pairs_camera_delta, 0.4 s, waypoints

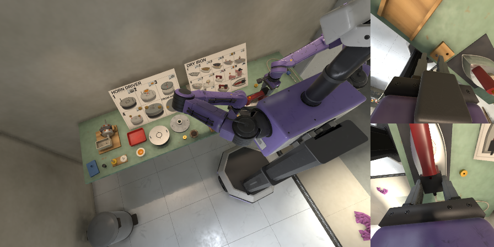R 523 -213 1157, 8 43 90, -43 -80 42, 47. L 306 -42 1141, 9 42 90, 60 -75 29, 29. Base. Camera 1108, -9 -42 -90

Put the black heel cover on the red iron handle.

R: position x=+0 y=-1 z=-2 rotation rx=-0.8 ry=-0.1 rz=+0.0 grip=-10 | L: position x=-1 y=-1 z=+0 rotation rx=+0.0 ry=+0.1 rz=-0.1 | base forward=+0 left=+0 turn_left=-0.1
